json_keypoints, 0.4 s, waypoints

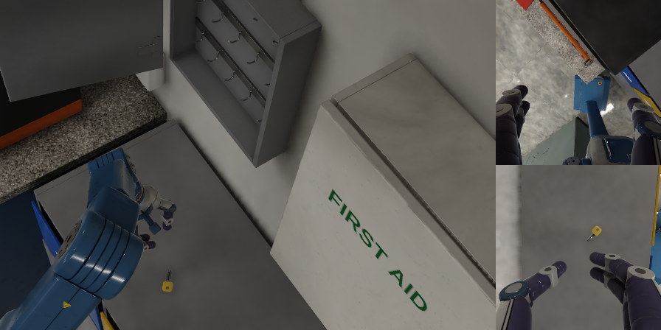R 460 -395 149, 0 -33 -94, -75 62 -22, 30, tips 0 -24 145, 12 23 146, -12 23 147. L 550 225 482, 0 0 -100, 0 -100 0, 126, tips 0 75 145, 12 -74 147, -12 -74 147. Camera -137 -540 1502, 51 -1 -86, 17 -98 11
{"right": {"points": [460.2, -354.5, 261.8, 478.6, -410.1, 154.1, 441.2, -379.0, 143.2], "thumb": [0.0, -24.3, 145.3], "index": [11.5, 22.7, 146.3], "middle": [-11.5, 22.9, 146.8]}, "left": {"points": [550.1, 224.6, 601.7, 549.6, 151.5, 481.8, 549.6, 297.6, 481.7], "thumb": [0.0, 75.1, 145.4], "index": [11.5, -74.1, 146.5], "middle": [-11.5, -74.1, 146.5]}}

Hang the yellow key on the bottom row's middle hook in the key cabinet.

{"right": {"points": [436.6, -398.9, 226.5, 441.7, -441.3, 111.6, 420.8, -396.0, 105.0], "thumb": [0.0, -24.4, 145.2], "index": [11.5, 23.1, 146.1], "middle": [-11.5, 23.5, 146.0]}, "left": {"points": [549.6, 224.7, 601.9, 549.3, 151.6, 481.9, 549.3, 297.7, 481.9]}}
